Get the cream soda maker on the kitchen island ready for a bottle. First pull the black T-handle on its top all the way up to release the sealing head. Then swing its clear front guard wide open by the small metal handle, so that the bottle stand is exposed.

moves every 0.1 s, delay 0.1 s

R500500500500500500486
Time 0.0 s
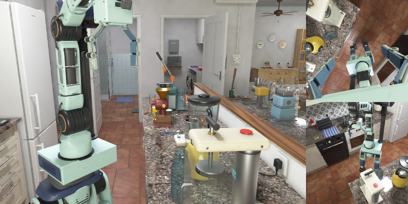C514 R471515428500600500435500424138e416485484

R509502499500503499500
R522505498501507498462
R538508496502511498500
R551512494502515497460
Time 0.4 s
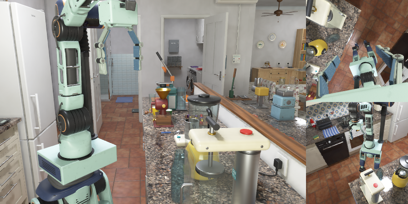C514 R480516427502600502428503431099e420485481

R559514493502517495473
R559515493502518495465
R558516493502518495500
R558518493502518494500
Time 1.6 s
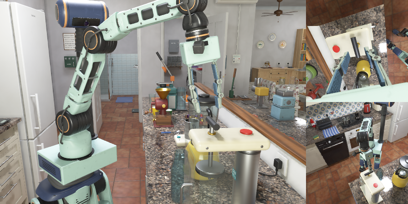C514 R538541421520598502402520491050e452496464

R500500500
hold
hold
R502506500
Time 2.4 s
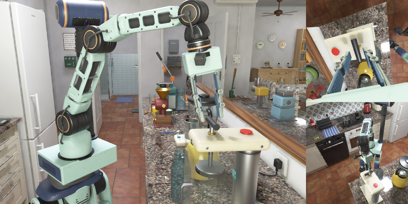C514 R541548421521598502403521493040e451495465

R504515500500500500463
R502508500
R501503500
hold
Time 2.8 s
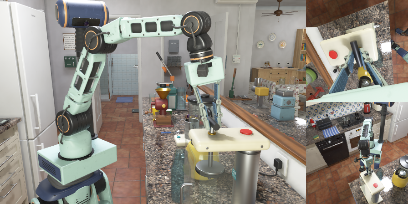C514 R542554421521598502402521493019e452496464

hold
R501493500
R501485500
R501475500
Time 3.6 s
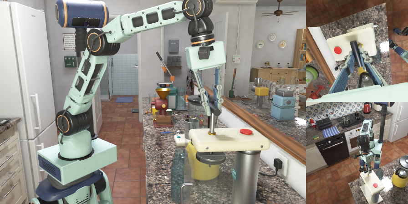C514 R542541421519598503402520492019e455498463

R502487499
R502493499
hold
hold
R500500500500500500500
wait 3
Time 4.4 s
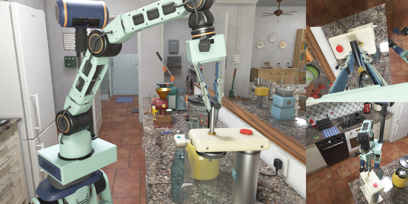C514 R542539421519598503402519492019e456499462

R500500500500500500515
R500500500500500500509
hold
hold
R498495500499499499516
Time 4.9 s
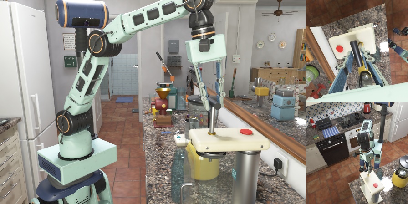C514 R542539421519598503402519492028e456499462

R494482499498496498500
R484473498497491498500
R470474494496484498500
R459482490494479498500
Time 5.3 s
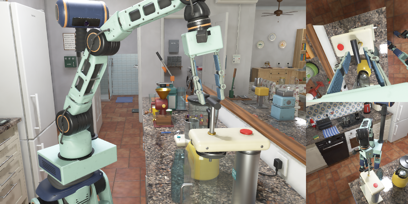C514 R537531420522598501404521482044e450495463

R453496487493476498500
R454512486493476499500
R459526484494476499500
R467534485494477499500
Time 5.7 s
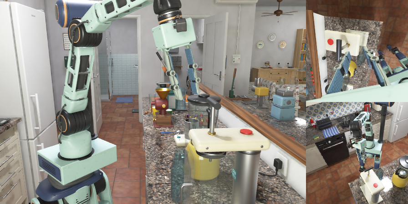C514 R519530415525597500415521451044e436489468

R473541486493477498500
R479545489493477498500
R485547491493477499500
R490549492493476499500
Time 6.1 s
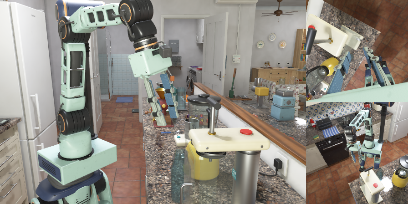C514 R507548409528596500439518423044e427487473

R494551494493476498500
R496552496493477498500
R500552497493477498500
R503549498493478498500
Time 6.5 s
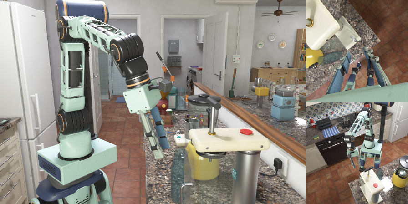C514 R504573406532595501475509404044e427487471

R505543499494480499500
R505537500495483499500
R505528500496488499500
R504519501498493499500
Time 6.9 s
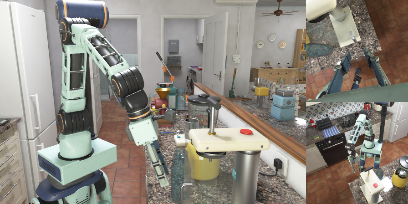C514 R505590406533594502501502400044e431489466

R502508501
hold
R500500500499500500500
R500500500
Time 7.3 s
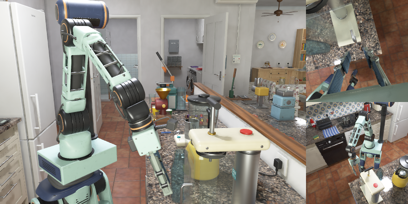C514 R506595406534594503508500400044e432490463

hold
R503503500
R511510501
R519518501500500500490
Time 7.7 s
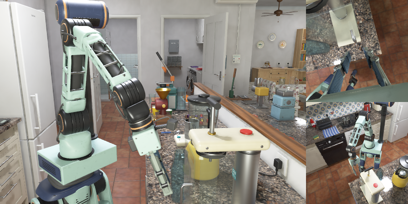C514 R507596406534594502508499400044e434490462

R523523501
R522522501500500500483
R516516501
R509510502
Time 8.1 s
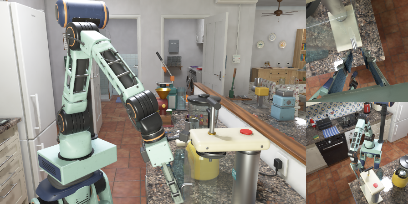C514 R517605407533594503508500400027e441494457

hold
hold
hold
R500500500500500500473
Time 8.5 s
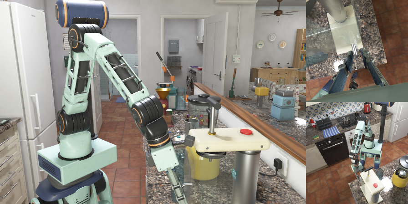C514 R518607407534594502508500400027e441494456

hold
hold
hold
R501500500
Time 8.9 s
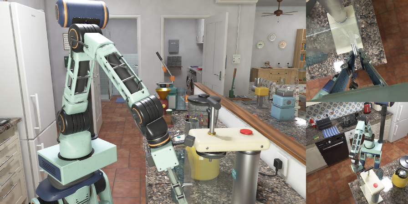C514 R518607407533594502508499400008e442494456

hold
hold
R500500501
hold
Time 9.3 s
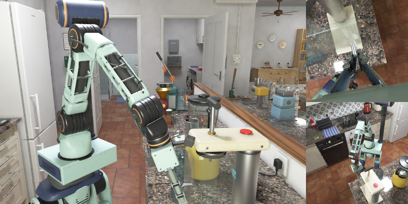C514 R518607407533594502508499400007e442494456

hold
R495500502500505500500
R488500504500511500500
R480500508500519500500
R474500512501525500500
R473500516501527500500
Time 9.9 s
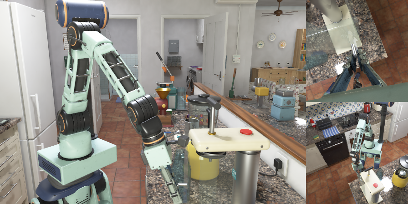C514 R512607409533594494486499401007e437490464

R475500518501527500500
R477500521501527500500
R480500522501526500500
R482500524501527500500
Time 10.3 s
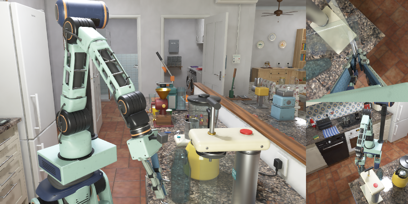C514 R502607416529594483451499413007e431487473

R485500525501526500500
R488500526501526500500
R490500527502526500500
R493500528502526500500
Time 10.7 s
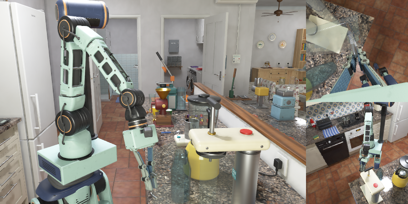C514 R495607428519594471418499443007e423485482

R496500530501527500500
R499500530501527499500
R501501530501527499500
R504501530501527500500
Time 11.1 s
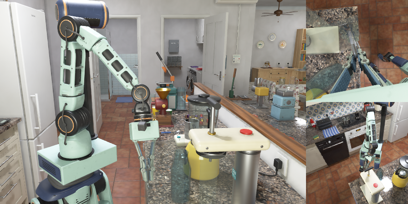C514 R493607440506594466402499482007e426486483

R506501529501527500500
R508501526501524499500
R509501522501521499500
R508501518501517499500
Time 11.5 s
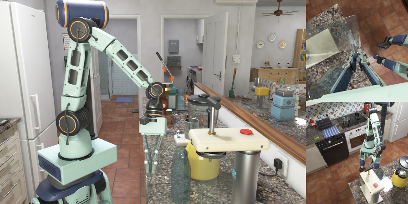C514 R497607452492594466402500521007e435487484

R506501513501512500500
R503501508501507500500
hold
hold
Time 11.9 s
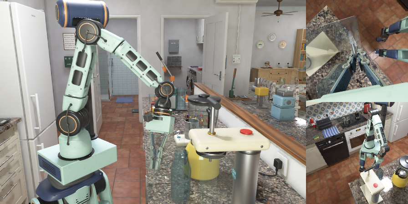C514 R500607456487594468407500537007e439488484

R500500500500500500500
hold
hold
R499500500
R499500500500500500515
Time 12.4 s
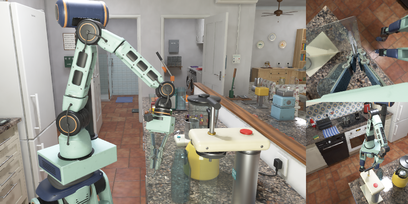C514 R500607456487594468407500537007e440488484

R499500500500500500510
hold
hold
R501499500500500500513
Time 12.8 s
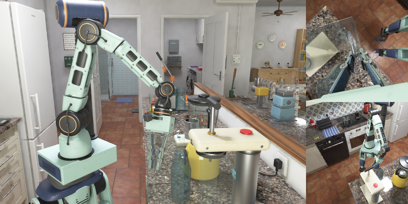C514 R499607456487594468407500537017e439488484

R502492504501499500500
R503480509
R504465513
R505452514
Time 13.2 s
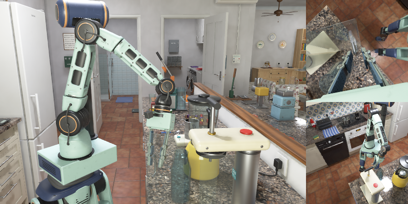C514 R500601459487594469407500536030e435487485

R505448512
R504450508
R503455505
R502462504
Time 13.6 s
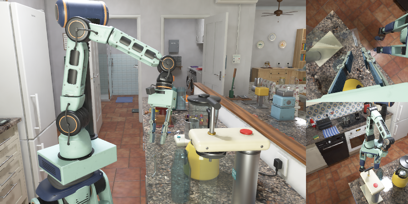C514 R502579464488594469407500536030e427486486

R501474503
R501489501
hold
hold
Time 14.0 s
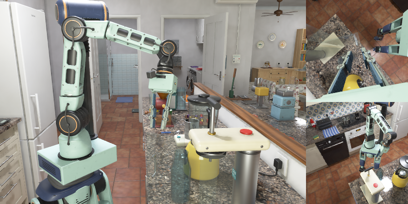C514 R503570465488594469407500536030e426485486

hold
hold
R500500500
hold
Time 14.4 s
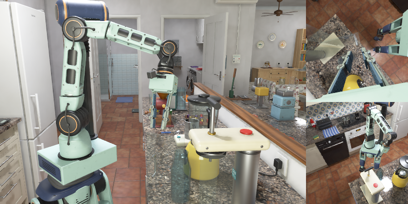C514 R503570465487594469407499536030e426485486

hold
hold
hold
hold
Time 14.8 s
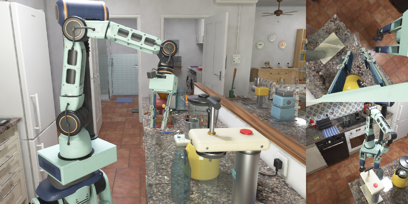C514 R503570465487594469407499536030e426485486

done
